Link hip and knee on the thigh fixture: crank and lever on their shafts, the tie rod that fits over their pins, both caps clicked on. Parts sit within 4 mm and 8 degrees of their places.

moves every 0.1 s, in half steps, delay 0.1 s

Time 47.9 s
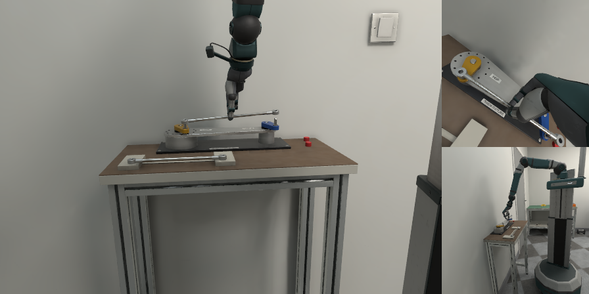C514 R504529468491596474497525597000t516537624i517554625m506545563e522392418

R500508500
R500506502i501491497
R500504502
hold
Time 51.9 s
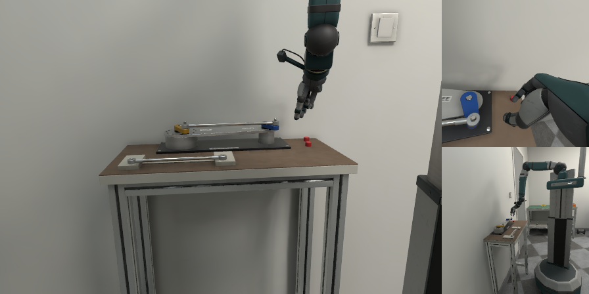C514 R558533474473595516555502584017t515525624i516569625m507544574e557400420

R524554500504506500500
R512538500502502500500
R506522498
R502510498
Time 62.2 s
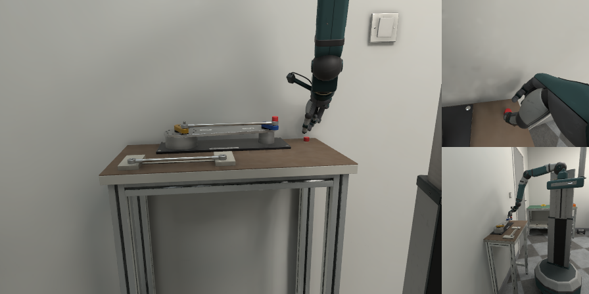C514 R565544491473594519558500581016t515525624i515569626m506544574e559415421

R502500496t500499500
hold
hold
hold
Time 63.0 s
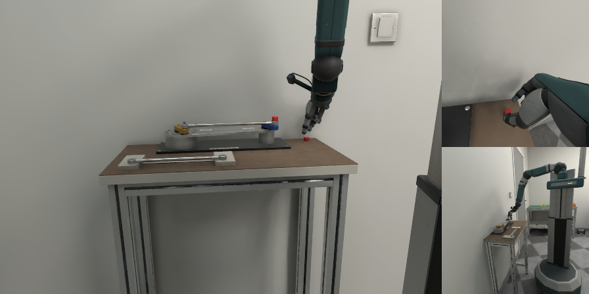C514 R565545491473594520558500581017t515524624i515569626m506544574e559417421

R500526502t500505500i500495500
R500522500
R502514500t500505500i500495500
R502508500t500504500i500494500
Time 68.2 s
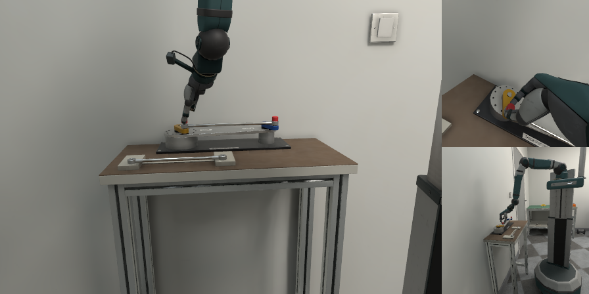C514 R471529466466594499497500600005t515531624i516559625m507544563e505397413

hold
hold
hold
Rt500507498i501494498m500501500
Rt500502500i500499500m500501500
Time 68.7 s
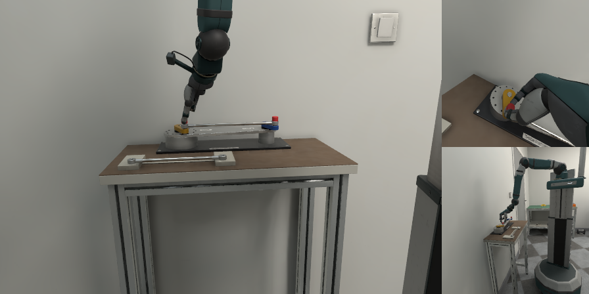C514 R471530466466594499497500600005t515531624i516559625m507544563e505397413

Rt500498500i500501500m500499500
Rt500496500i500503500m500499500
Ri500503500
hold
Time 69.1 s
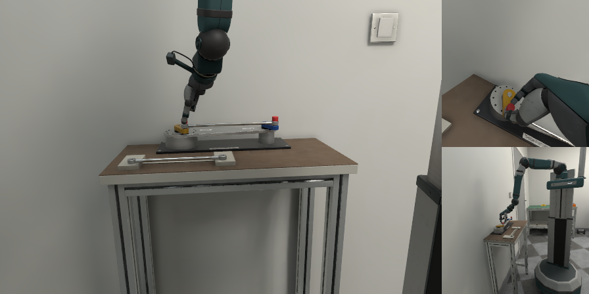C514 R471530466466594499497500600010t515528624i516562625m507544563e505397413

Ri499503500m500500504
hold
R500498500i500502500m500498505
R500492500m500500506
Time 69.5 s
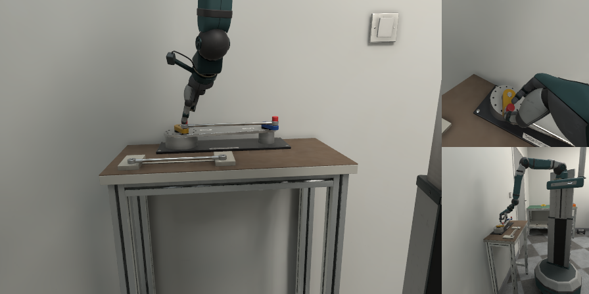C514 R471529466466594499497500600012t515527624i515566625m507543567e505397413

R500486500t500506500i501495500m500500507
R500484500t500505500i500495500
R500486498t500505500i500495500
R500490500t500504500i500494500
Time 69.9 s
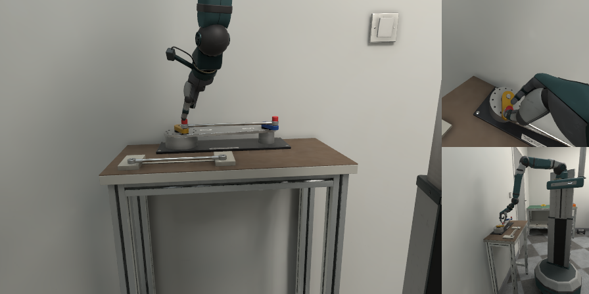C514 R471526466466594499497500600005t515532624i516561626m507543574e505394413

Rt500504500i501494500
Rt500504500i501494500
Rt500504500i501494500
R500502500t500504500i501495500
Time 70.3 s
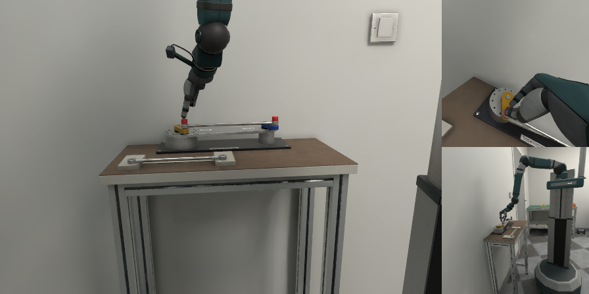C514 R471526466466594499497500600000t515537624i516555626m507543574e505394413

R500504500t499505500i500496499
R500506500t500505500
R500508498t500502499i500497499
R500514498t501504498i501494498m500500498
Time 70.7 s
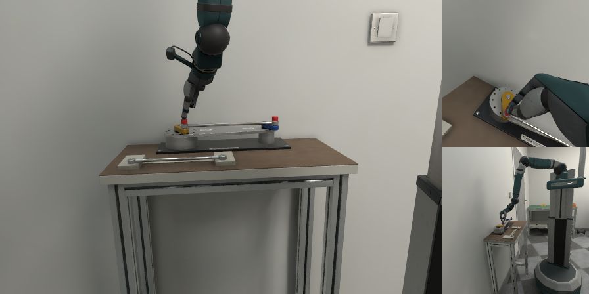C514 R471527466466594499497500600000t515540625i516553626m507543574e505395413

R500518500i501493498m500500497
R500526498t501507497i502491497m500500497
R500530498m500500497
R498528498t500510497i501491497m500500497
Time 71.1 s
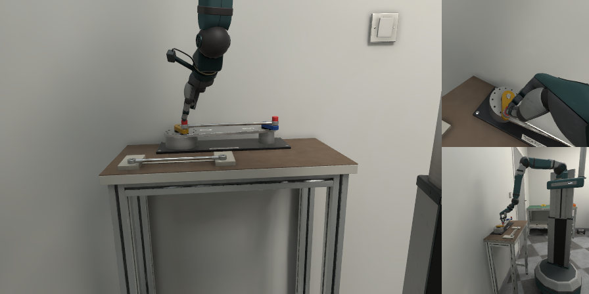C514 R472528466466594500497499600000t516537624i517550625m507543571e505397413

Rt500511497i501491497m500500497
Rt500513496i501490496m500500497
Rt501513496i502489496m500500497
Rt501514495i502488495m500500497
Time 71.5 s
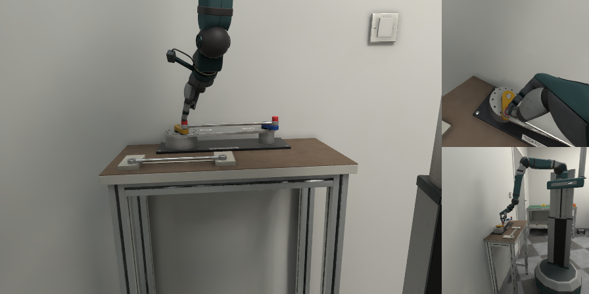C514 R471528466466594500497499600000t516537624i517550625m507543567e505397413

hold
R500522498m500501498
R500510496
R500488492500498498500t501513496i502489496
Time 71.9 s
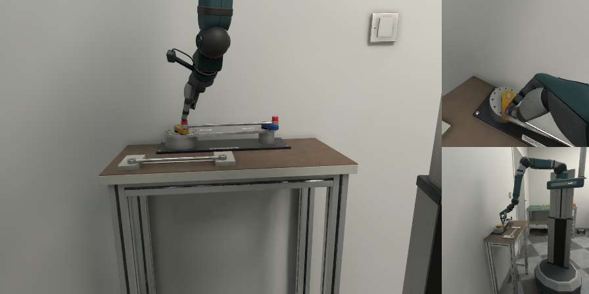C514 R471528466466594500497499600000t515538624i517551625m507544564e505396413

R506454482504494496500t500499500i500503501m500500502
R514426468512490496500t500476502i499526502m500499507
R525432450520484492500t500466501i498538500m499499509
R529450438524480490500t500470500i499531499
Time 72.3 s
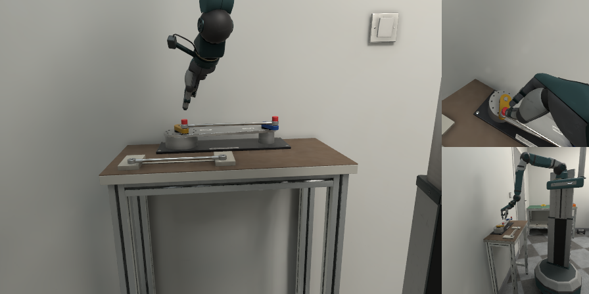C514 R475516460469595505490491599021t515521626i516572628m507543570e507384410

R531460434526480488500i500518498m500501503
R529466436524480488500i500506499m500501502
R525474444522484490500
R516480458516488492500m500500501
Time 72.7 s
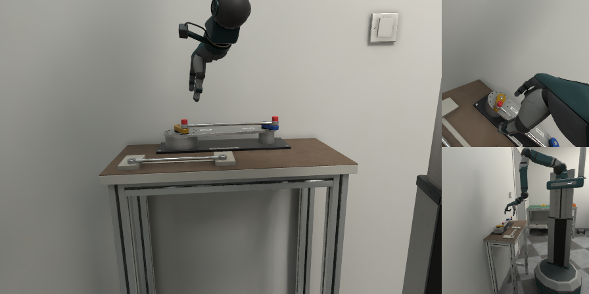C514 R482508448475595519475475593047t515505625i515589626m506544574e507378408

R510488474510492496500
R506494484506496498500
R502498492504498498500
hold
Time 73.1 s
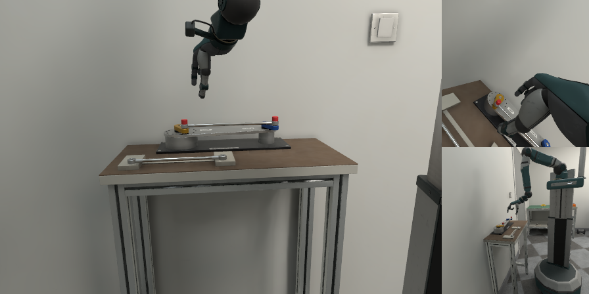C514 R483506444477594524471470591047t515504625i515589626m506544574e507378407

R500500500500500500500
R500500500
hold
hold
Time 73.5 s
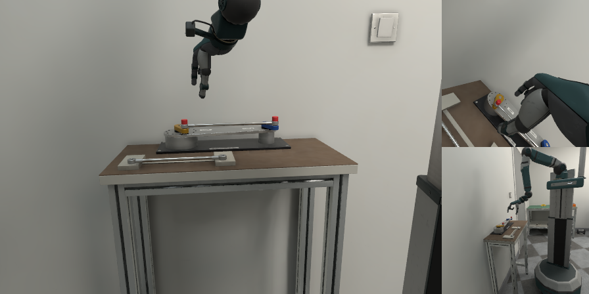C514 R483506444477594524471470591047t515504625i515589626m506544574e507378407

hold
hold
hold
hold
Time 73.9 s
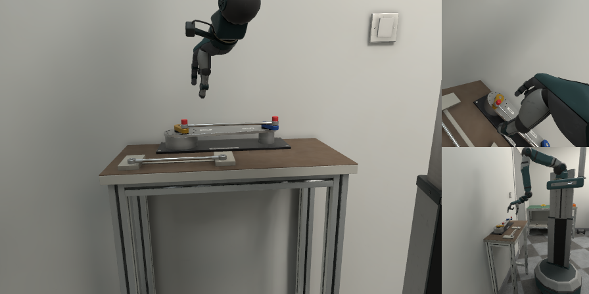C514 R483506444477594524471470591047t515504625i515589626m506544574e507378407

done
